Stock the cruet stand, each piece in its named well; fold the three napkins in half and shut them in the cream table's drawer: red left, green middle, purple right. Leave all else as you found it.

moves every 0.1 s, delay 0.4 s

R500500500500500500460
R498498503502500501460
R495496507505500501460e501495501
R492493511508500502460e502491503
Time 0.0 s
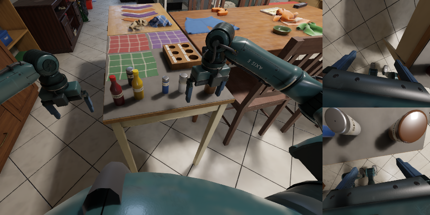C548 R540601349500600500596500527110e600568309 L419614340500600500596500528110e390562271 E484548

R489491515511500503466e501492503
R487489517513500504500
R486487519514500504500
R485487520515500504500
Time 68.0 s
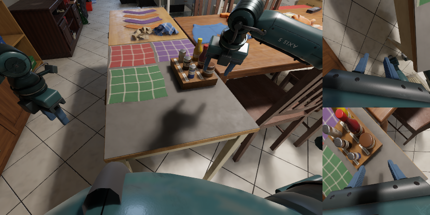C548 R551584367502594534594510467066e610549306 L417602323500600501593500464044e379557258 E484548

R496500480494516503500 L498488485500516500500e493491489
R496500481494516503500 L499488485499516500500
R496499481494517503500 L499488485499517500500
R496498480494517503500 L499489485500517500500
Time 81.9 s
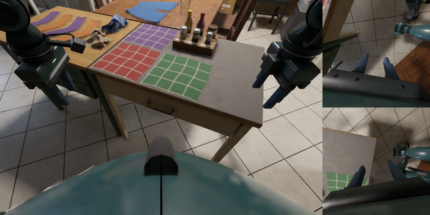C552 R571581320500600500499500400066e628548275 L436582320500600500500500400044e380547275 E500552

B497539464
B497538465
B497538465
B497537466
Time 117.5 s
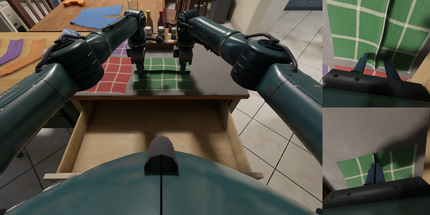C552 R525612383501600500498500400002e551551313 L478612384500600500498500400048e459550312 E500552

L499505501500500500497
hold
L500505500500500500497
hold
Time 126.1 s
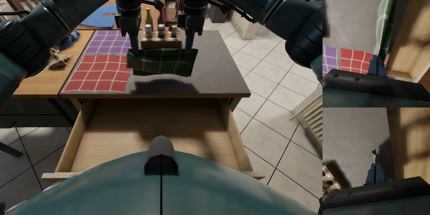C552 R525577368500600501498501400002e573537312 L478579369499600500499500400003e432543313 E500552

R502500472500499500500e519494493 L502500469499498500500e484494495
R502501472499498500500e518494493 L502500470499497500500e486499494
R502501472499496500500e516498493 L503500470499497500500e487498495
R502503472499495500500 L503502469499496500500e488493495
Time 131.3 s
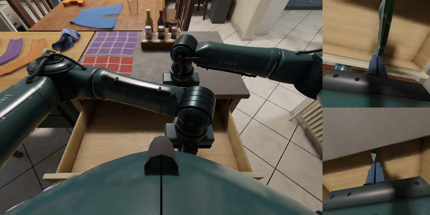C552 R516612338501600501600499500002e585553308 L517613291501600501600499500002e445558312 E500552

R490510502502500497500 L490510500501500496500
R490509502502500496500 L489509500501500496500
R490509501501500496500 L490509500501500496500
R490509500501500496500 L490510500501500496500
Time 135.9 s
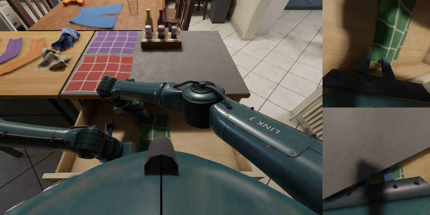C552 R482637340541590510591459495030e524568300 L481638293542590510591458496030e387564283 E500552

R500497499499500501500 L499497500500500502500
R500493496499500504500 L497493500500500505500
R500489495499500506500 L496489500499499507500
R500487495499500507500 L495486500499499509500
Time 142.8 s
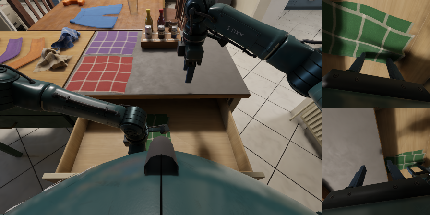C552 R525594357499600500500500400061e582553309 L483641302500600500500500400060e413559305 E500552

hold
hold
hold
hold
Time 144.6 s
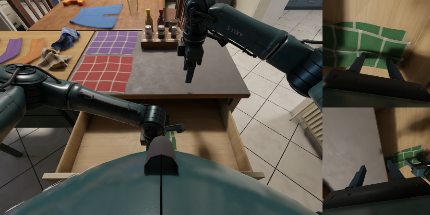C552 R525594357499600500500500400061e582553309 L497641303500600500500500400060e425562308 E500552

hold
hold
hold
hold
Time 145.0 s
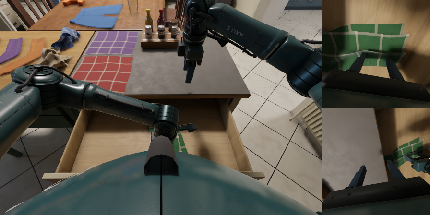C552 R525594357499600500500500400061e582553309 L505641304500600500500500400060e433563310 E500552

L498500499500501500500
L495500499500502500500
L492500500500503500500
L490500500500504500500e492494500
L489500499500505500500
L489500499500505500500
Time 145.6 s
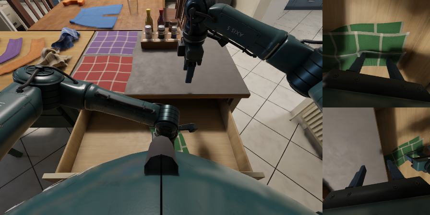C552 R525594357499600500500500400061e582553309 L505641304500600500500500400060e434563310 E500552

L488501499499505500500
L488500499500505500500
L489500499500505500500
L489501499500505500500
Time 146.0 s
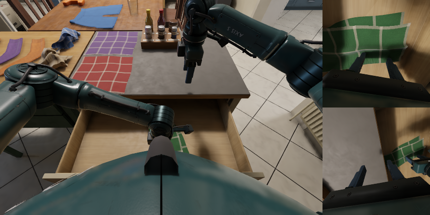C552 R525594357499600500500500400061e582553309 L501642304500600500494500400060e430562309 E500552

L488501499500505500500
L489500499500505500500
L490500499500504500500
L491500499499503500500
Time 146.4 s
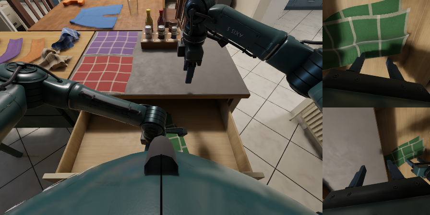C552 R525594357499600500500500400061e582553309 L496642303500600500486500401060e426561309 E500552

L493500500499503500500
L495500500500502500500
hold
L499500500
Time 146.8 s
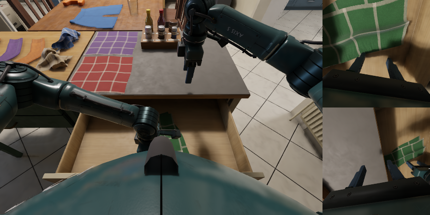C552 R525594357499600500500500400061e582553309 L491642303500600500479500402060e421560308 E500552

hold
hold
L500493500500504500500
L501486500500508500500
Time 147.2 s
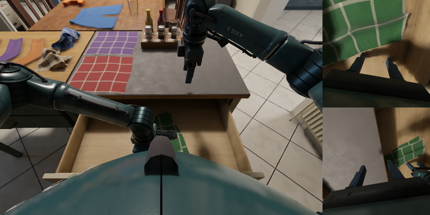C552 R525594357499600500500500400061e582553309 L489642303501600500476500403060e419559307 E500552

L503481500500511500500
L505479499500513500500
L508481498500515500500
L510487497500516500500
L513493496500516500500
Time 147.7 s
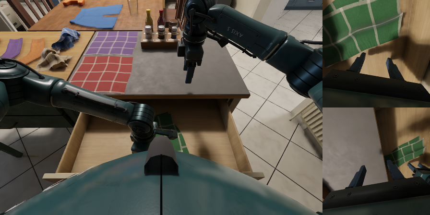C552 R525594357499600500500500400061e582553309 L489638302501600500468500405060e419557307 E500552

L514496496500516500500e517493506
L515498496500517500500e518493506
L515499496500517500500e517498504
L515499496500517500500
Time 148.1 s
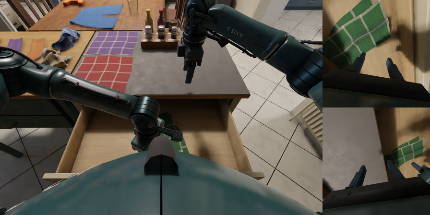C552 R525594357499600500500500400061e582553309 L493631301501600500447500415060e421552309 E500552

L515499495500517500500
L515499495500517500500
L515499495500516500500
L515499496500516500500
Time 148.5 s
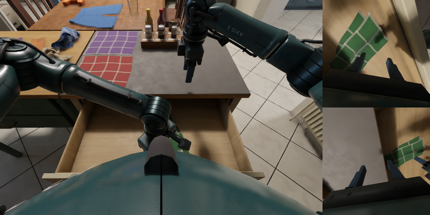C552 R525593357499600500500500400061e582553310 L499629300500600500428500431060e428550311 E500552

L514500496500516500500
L513503496500515500500
L511507497500512499500
L506510498500507499500
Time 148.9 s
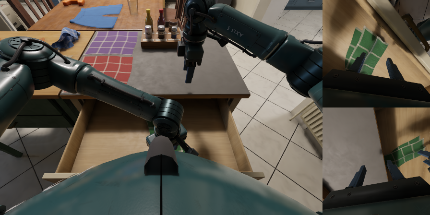C552 R525594357499600500500500400061e582553309 L506629298500600499412499452060e436550313 E500552

L502511499
L500507500
hold
hold
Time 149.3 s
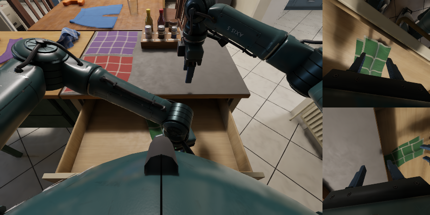C552 R525594357499600500500500400061e582553309 L511631296500600499404500470060e442551313 E500552

L500503500
L500505500
L500508500
L500510500
L500511500
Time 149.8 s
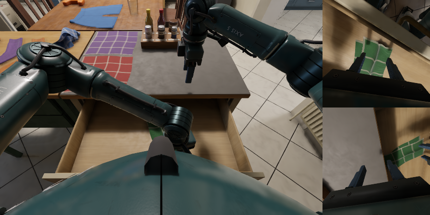C552 R525594357499600500500500400061e582553309 L512633296500600499404500471060e443552313 E500552

L500511499
L500508499
L501505500
hold
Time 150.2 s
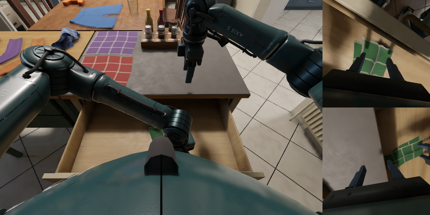C552 R525594357499600500500500400061e582553309 L512637296500600499404500471060e443554312 E500552

L500501500
hold
hold
hold
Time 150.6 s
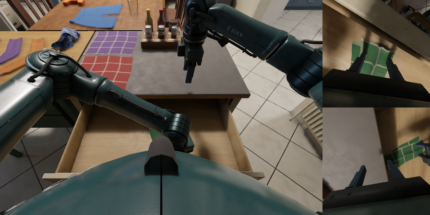C552 R525594357499600500500500400061e582553309 L512640296500600499404500471060e444557312 E500552

L500501500
L500502500
L500502500
L500502500
L500502500
L500502500
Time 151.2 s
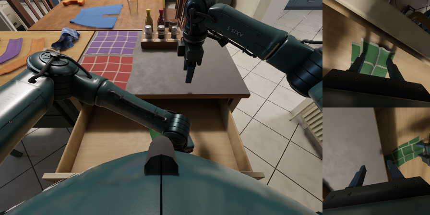C552 R525594357499600500500500400061e582553309 L512641296500600499404500471060e444557312 E500552

hold
hold
hold
L500500500500500500511
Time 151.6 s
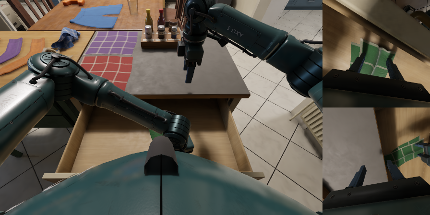C552 R525594357499600500500500400061e582553309 L512642296500600499404500471060e444557312 E500552

L500501500
L500502500
L500502500
L500503500
hold
L499502500
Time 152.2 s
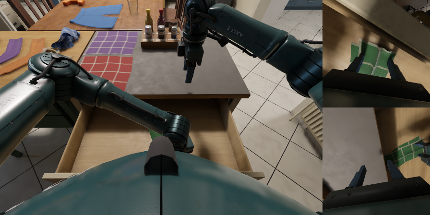C552 R525594357499600500500500400061e582553309 L512642296500600499404500471070e444558312 E500552

hold
hold
hold
L500502500500500500512
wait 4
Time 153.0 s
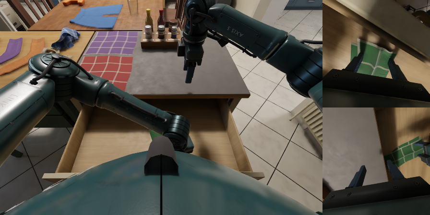C552 R525594357499600500500500400061e582553309 L512642296500600499404500471071e444558312 E500552

hold
hold
hold
L499502500500500501510
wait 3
L499502500500500500500
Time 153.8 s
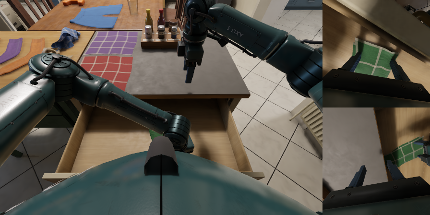C552 R525594357499600500500500400061e582553310 L512642296500600499404500471083e444558312 E500552

hold
hold
hold
L500495500
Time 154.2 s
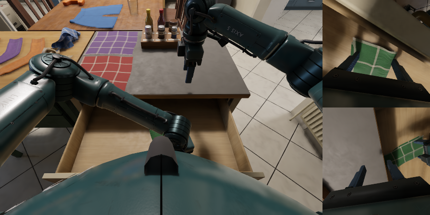C552 R525594357499600500500500400061e582553310 L512642296500600500404500471093e444558312 E500552

L499491500500499501500
L499493500
hold
hold
hold
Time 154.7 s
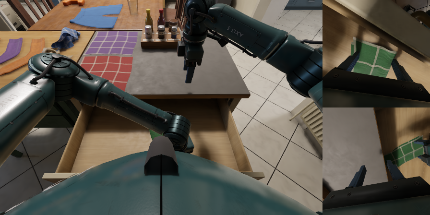C552 R525594357499600500500500400061e582553309 L512641296500600500404500471093e444557312 E500552

L502501501500500500480
L503501501
L504501501
L505502501
L503504500
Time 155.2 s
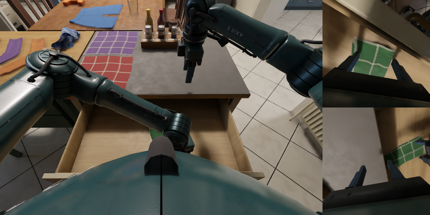C552 R525594357499600500500500400061e582553309 L511640296500600500404500470093e444556312 E500552

L501505500
L500505500
L500503500
hold
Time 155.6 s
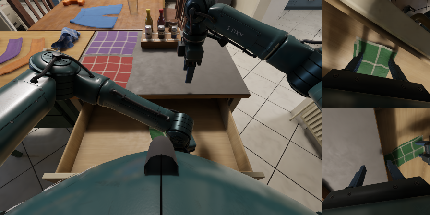C552 R525594357499600500500500400061e582553309 L513640296500600499404499471073e445557312 E500552

hold
L500501500
hold
hold
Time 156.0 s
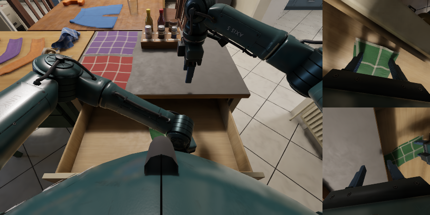C552 R525594357499600500500500400061e582553309 L513642296500600500404500470073e446558312 E500552

hold
L500502500
hold
hold
L500501500
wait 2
L499501499500501501500
L496502499500502501500
L493502499500503500500
L491501499500504500500
L489501499500504501500
L489502498500505501500
L488502498500505501500
